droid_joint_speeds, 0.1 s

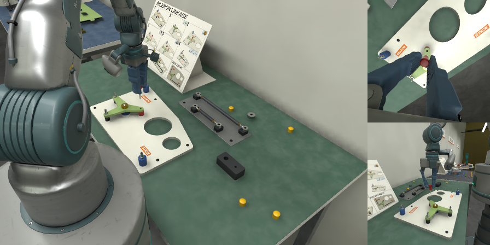R joints -45 41 108 0 31 -72, 401 375 123, 0 0 -100, -89 -46 0, 18. Torso joints 355. Base. Camera -3 -411 684, 47 61 -64, 79 -62 -1

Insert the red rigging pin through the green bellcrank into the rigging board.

[0.01, 0.15, 0.02, 0.00, -0.17, -0.01, 1.00, 0.000, 0.000, 0.000, 0.00]
